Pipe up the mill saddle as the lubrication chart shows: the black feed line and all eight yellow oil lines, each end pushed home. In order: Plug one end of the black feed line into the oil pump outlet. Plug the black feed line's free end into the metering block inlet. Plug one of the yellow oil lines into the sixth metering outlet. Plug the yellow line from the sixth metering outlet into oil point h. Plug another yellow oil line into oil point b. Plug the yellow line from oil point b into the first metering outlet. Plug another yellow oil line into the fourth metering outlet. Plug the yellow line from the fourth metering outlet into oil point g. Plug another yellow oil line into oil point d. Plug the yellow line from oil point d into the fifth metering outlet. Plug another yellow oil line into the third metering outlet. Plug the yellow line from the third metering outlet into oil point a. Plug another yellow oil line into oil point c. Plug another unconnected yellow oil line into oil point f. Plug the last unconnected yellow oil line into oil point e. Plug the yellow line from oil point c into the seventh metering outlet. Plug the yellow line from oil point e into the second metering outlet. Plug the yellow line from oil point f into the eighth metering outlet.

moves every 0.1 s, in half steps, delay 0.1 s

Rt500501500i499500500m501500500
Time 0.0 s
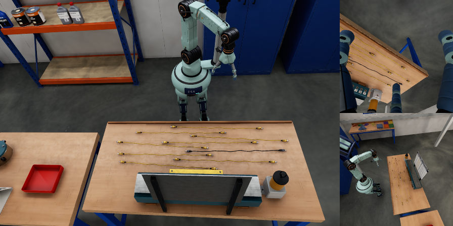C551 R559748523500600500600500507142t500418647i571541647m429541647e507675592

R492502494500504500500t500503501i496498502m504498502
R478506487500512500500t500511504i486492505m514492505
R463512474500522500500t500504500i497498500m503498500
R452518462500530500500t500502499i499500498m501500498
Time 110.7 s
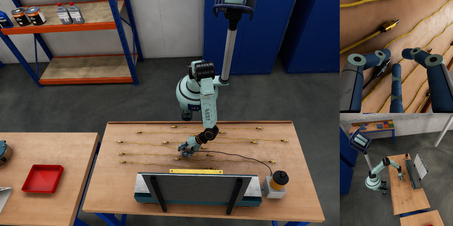C551 R484824428431572497460465585024t500480647i517510647m483510647e521709482

hold
Rt500501499i498499499m501499499
Rt500507497i490495495m510494495
Rt500501500i499500500m501500500
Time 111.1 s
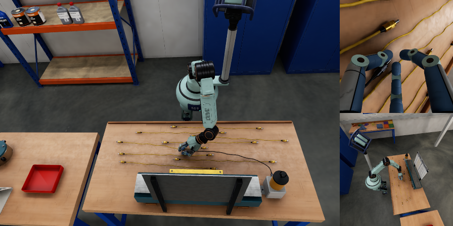C551 R484824428431572497460465585015t500484647i513507647m486508647e521709482

R500506500t500507497i491495496m509495496
R500514500t500513493i484491490m515491490
R500514500t500516491i481489486m519489487
R500510500t500495504i506504504m494504504
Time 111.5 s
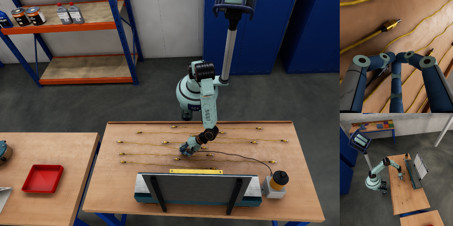C551 R484825428431572497460465585000t500491643i506503643m494503643e522710482

Rt500494504
hold
Rt500497501
Rt500497501
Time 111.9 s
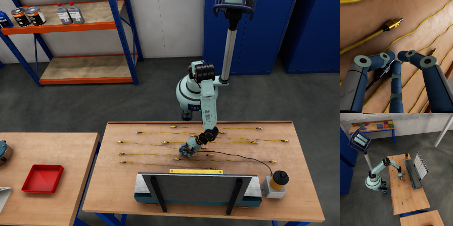C551 R484826428431572497460465585008t500488646i511506646m489506646e522711481

Rt500491501i505503500m495503500
Rt500484501i509505500m491505500
Rt500483501m490506500
Rt500484502i506503500m491505501
Rt500487502m493504501
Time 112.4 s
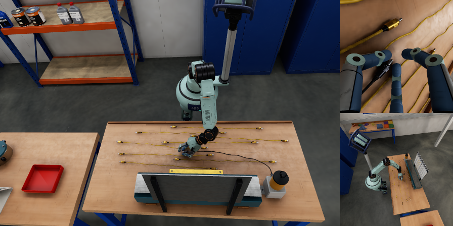C551 R484826428431572497460465585024t500480644i518510647m483510646e522711481

R499506498t500488503m494502501
Rt500497502i494497498m502498499
Rt500506499i485492493m512492495
Rt500515495i476486486m523485488
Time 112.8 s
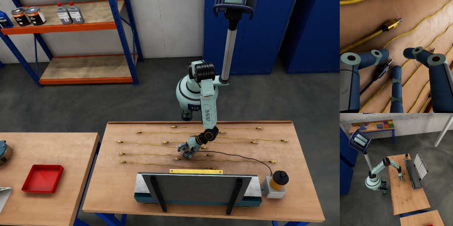C551 R484826428431572497460465585028t500478644i518510646m481512645e522711481

R498504501500500500500t500518492i476486484m524485485
Rt500486504i519511506m484509505
R501496502t500475507i527518509m475516508
R501494502m477515507
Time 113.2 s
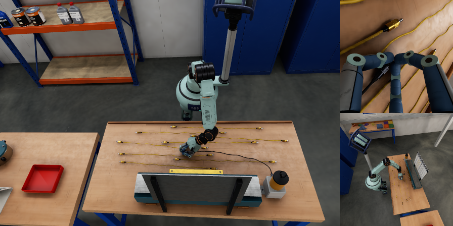C551 R484826428431572497460465585014t500481643i511506642m487506642e522711481

R500496500t500483503
R502498499t500486502i505503500m491505501
Rt500487502m492503501
Rt500489502m493503501
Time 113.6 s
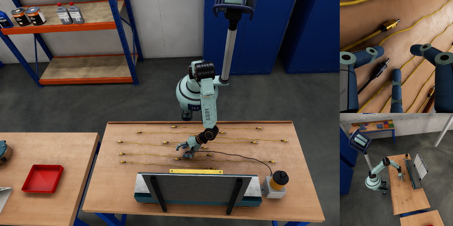C551 R484824428431572497460466585053t500467646i531518647m471518646e522710482

Rt500490502
R499504498m495501501
Rt500491502
R500498500t500491502
R504490499501500502500
R512490498502500510500t500497501i499499500m500499500
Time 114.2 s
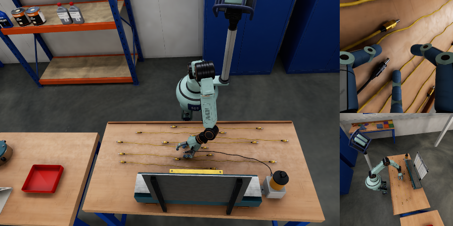C551 R484824428431572496460466585059t500462647i531518646m467519647e522709483

R521494499500500517500t500511498i492495498m510494498
R528500500498500524500t500522494i480489493m523488492
R531504504499500526500t500510499i493496500m508496500
R530510502499500522500t500509501i494497502m507496502
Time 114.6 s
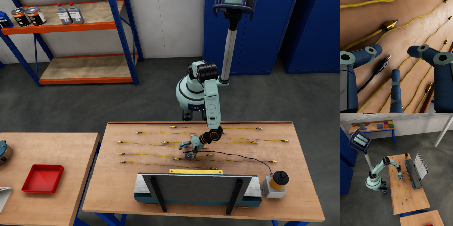C551 R488822428423564496464462585042t500469646i523513644m475514645e526712481

R523512500500500517500t500506502i502501503m498501503
R515512499t500503501i498499502m503499501
R504508499t500502500i499500500m502499500
R500504500t500511495i485491493m516491493
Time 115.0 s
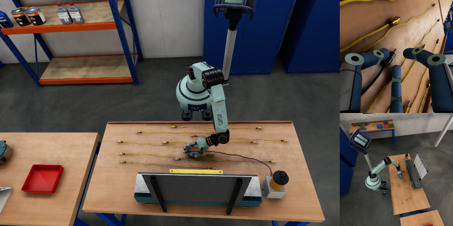C551 R493824428415553496469458585029t500478646i519511646m480512646e532718477

Rt500503500i499499500m502499500
Rt500507498i491494496m509495496
Rt500496502i506504503m494503503
Rt500494501i507504502m493504502
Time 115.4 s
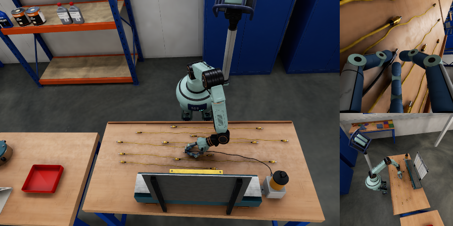C551 R493824428415553496469457585014t500484645i512507644m488507644e532719477

R498500501500496500500t500494502
R496500499500494500500t500497501
R496504501
R498508501
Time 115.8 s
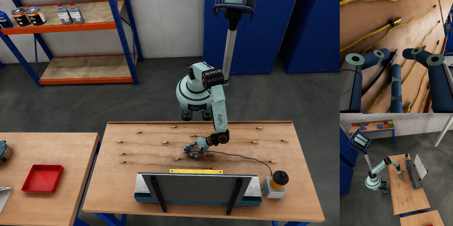C551 R492824428416553494467457584027t500478646i519511646m481511646e532718477

R499510503
R499510503
Rm498499501
Rt500503501i496498500m501497501
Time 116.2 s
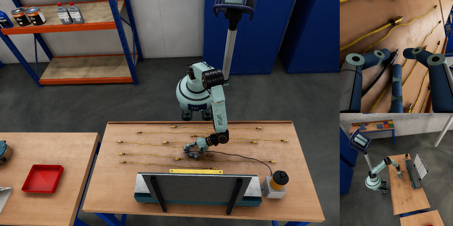C551 R492826428416553494467457584026t500480646i519511646m483512646e532719477

Rt500503501m501497501
Rt500503501m502496501
Rt500504500i496498500m502496500
Ri496498500m502496500
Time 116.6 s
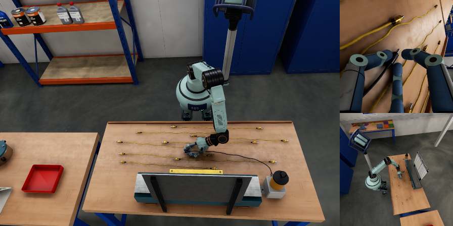C551 R492826429416553494467457584019t500484646i516509646m486511646e532719477

Rt500501500i499500500m499497500
Rt500504499i495497498m504495498
Rt500508497i491494495m509492495
Rt500511495i488492493m512490493
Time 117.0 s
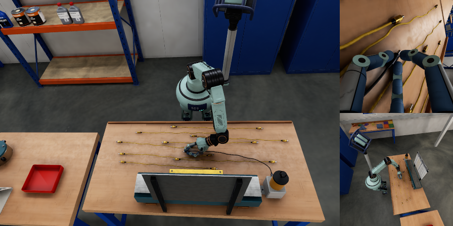C551 R492826429416553494467457584012t500487646i513508646m489509646e532719477

Rt500508496i493496496m509491495
Ri497499499m506492496
Rt500504498i499500500m503492497
Rt500503499i501501501m501494498
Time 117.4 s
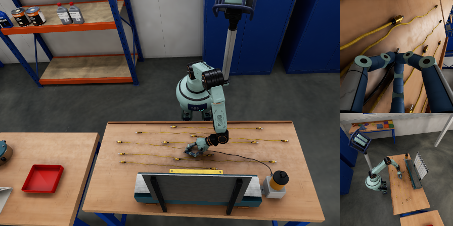C551 R492826429416553494467457584001t500490645i505502642m494509645e532719477

Rt500502500i502502502m501496499
Rt500498500i505504502m497498500
R501500502t500492501i510507503m491502501
Rt500487501i512508503m487504502
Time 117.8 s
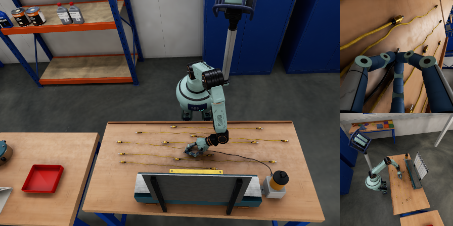C551 R492826429416553494467457584004t500489646i508504644m494509645e532719477

Rt500488501i510506502m486504502
Rt500490501m488502502
Rt500491501m489501501
Rt500492502m489500501
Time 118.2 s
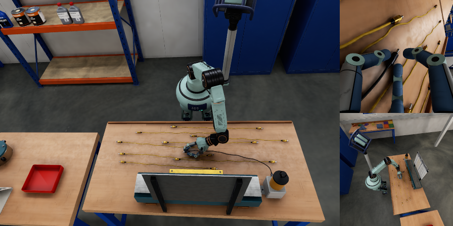C551 R492826429416553494467457584026t500480645i519511646m484513646e532719477

R500504500t500486502i505503500m485502501
R499502504t500476501i513507500m476507500
R501500508t500474501m474508500
R502500512t500476501m476507500
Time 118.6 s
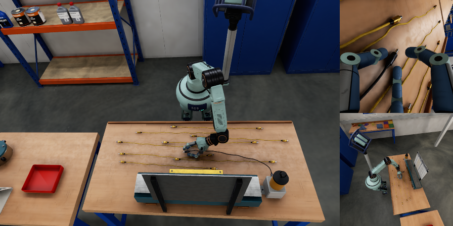C551 R492825429416553494467457584041t500472645i525514647m476516646e532718477

R501502515t500480502i503502500m482504500
R501504515t500489502i498499500m491501501
R503504514t500508500i487493496m511492498
R503498508t500522495i474485489m527484492
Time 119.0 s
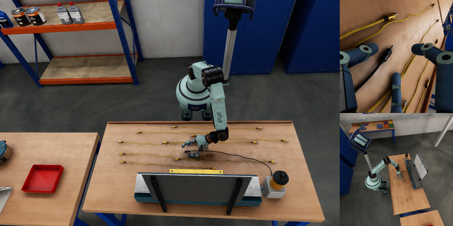C551 R492823432416553494467458585067t500457645i532518647m462522645e532716479

R500490500t500532490i466481481m538478483
R498486490t500495502i513507504m494504503
R498494484t500493506i510506510m491505508
R498502482t500496506i511506510m491505509
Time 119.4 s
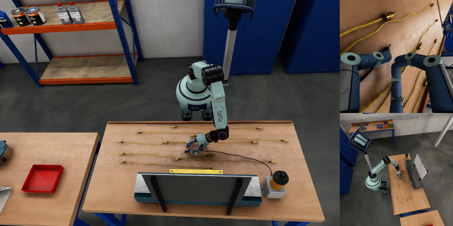C551 R492822432416553494467458584011t500480641i507504637m489506638e532714480

R496508484t500509501i500500502m500500502
R498512490t500498501i498499500m504498500
R501514497t500467500m503498500
Rt500478499
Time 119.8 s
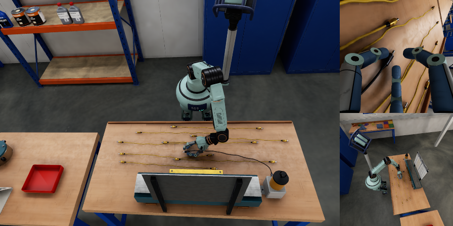C551 R492823429416553494467457584031t500476647i519511647m479512646e532717478

R500504500t500500498
Rt500511500
hold
Rt500511500
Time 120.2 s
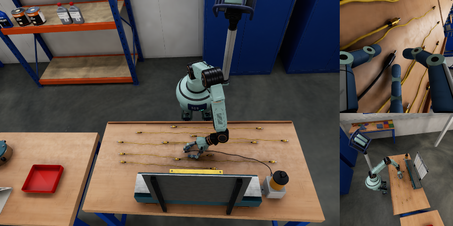C551 R492824429416553494467458584035t500465646i518511646m481510646e532717478

Rt500501500i498499500m502499500
Rt500507497i489493495m512494495
Rt500504500i501500500m500501500
Rt500503501i503502501m497502501
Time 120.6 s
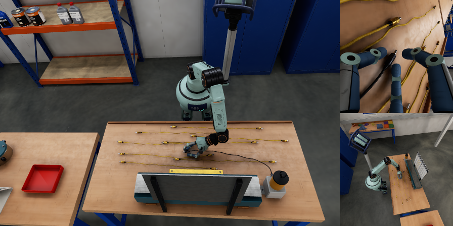C551 R492824429416553494467457584025t500474646i515509646m485509646e532718478

Rt500501501
R500494500t500504499i495497498m505497498
R500488500t500513494i483490490m517490490
R500490500t500501500i498499499m502499499
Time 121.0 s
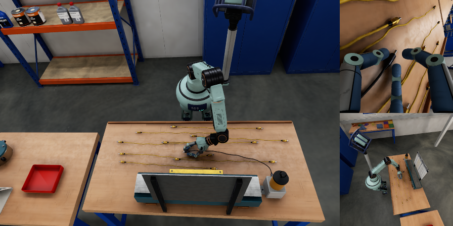C551 R492824429416553494467457584024t500478646i517509646m484510646e532717478

Rt500497502i507504503m492504503
hold
Ri506504503
hold
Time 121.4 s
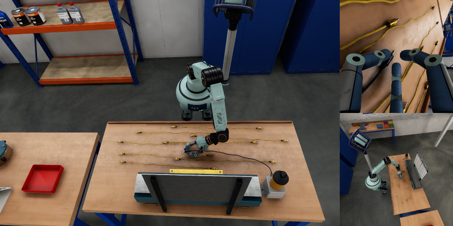C551 R492822429416553494467457584022t500480646i516509645m484509645e532716479

hold
R501510502500496500500
R501518502500492500500
R501518502
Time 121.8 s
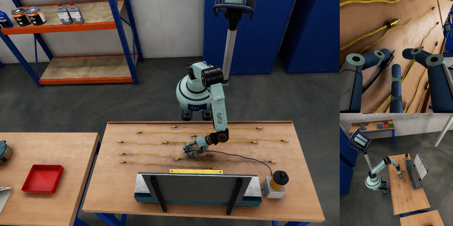C551 R492823429416553493466457584025t500479646i518510647m482510646e532717478

R501512502
R503508501
R502508499m500500501
R500508500500500500500t500498501
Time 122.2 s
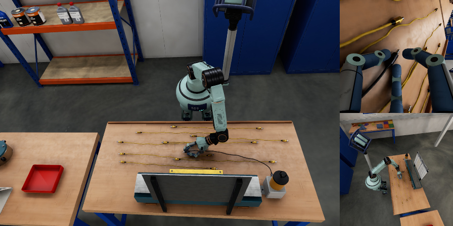C551 R492826429416553491464458583024t500481646i518510647m483511646e532718478

Rt500496502m498499501
Rt500502501i496497500m503496500
hold
Rt500502501i496497500m503496500
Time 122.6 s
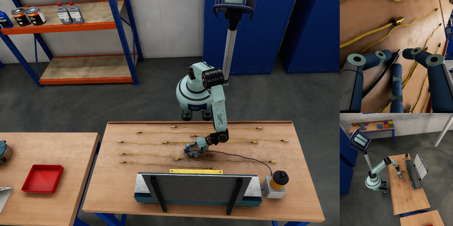C551 R492826429416553491464458583022t500483645i517510647m484511646e532718477

Ri498499500m500498500
Rt500501500i495497498m503496498
Rt500504498i491495495m508494495
Rt500507497i489494494m511492494
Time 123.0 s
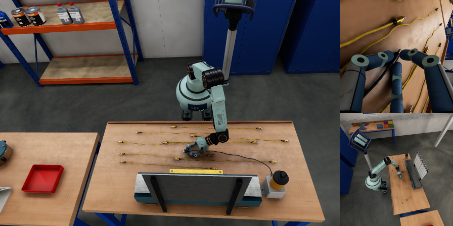C551 R492826429416553491464458583013t500486646i513507646m487509646e532718477

Ri492496495m509493495
Rt500507497m507492496
Rt500507497i497499499
R500498500
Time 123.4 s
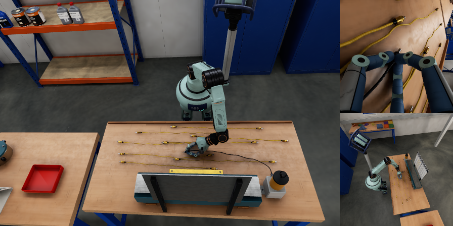C551 R492827429416553491464458583004t500487645i504502641m491509645e532718477

R500494500m506491496
R500490500t500506497i500499500m504492496
R499488503t500502499i502501502m500494499
R499484503t500500501i503502502m501497499
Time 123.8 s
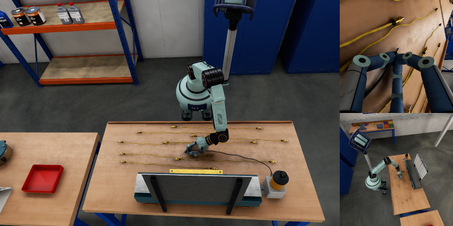C551 R492825429416553491464458583001t500490644i504502642m492507644e532718478

R500482500
R500486500t500497502i506504504m497503503
Ri505503503
Rt500498501
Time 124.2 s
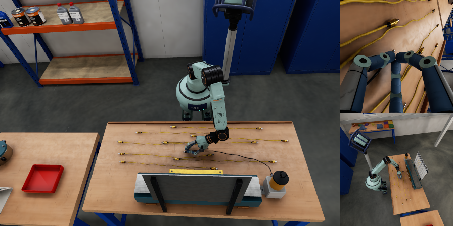C551 R492822429416553491464458583004t500489646i508504644m491504645e532715479

R500500500
Rm500501500
Rt500495500i505503500m496503500
R502504499
R501510497
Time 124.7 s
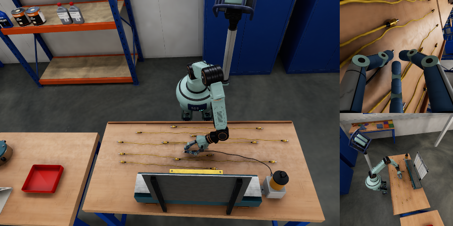C551 R492822429416553491464458583015t500484647i513507646m487507647e532715480

R499514498m498501500
R498512501
hold
hold
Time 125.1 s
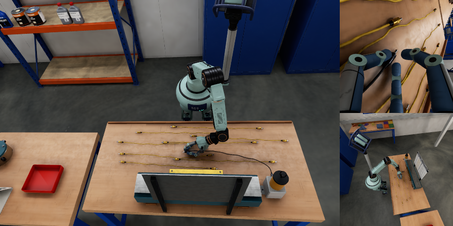C551 R492824429416553491464458583020t500482646i516509646m484509647e532717478

hold
R500506500500502500500
R500510500
R499510498
R499508498
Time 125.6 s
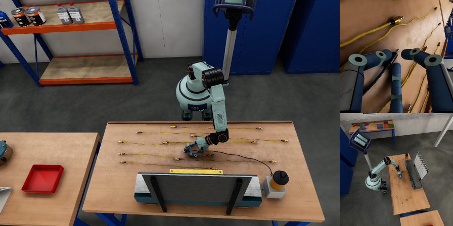C551 R492826429416553492465458584020t500482646i516509646m484509647e532718478

hold
hold
Rt500503501i496498500m503497500
hold
Rt500501501i498499500m501498500
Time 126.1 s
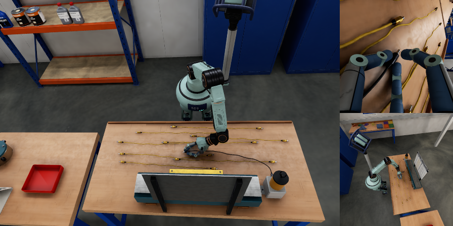C551 R492826429416553492465458584016t500485646i514508647m486509647e532718477

Rt500502499i496498498m504497498
Rt500503498i495497497m506496497
Rt500505498i494497498m507495497
Rt500503499i498499499m504496498
